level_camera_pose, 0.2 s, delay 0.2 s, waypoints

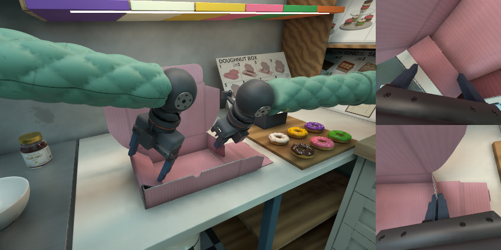R 84 310 544, -32 83 45, 82 0 58, 2. L -115 284 413, -41 90 12, 76 41 -51, 93. Base. Camera 354, -2 40 91, 100 4 0
R521577386468583545582500558002 L471571353459590512576541449093 B500500500

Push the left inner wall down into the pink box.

R521577386469584545582500557000 L471572353459590512576541449093
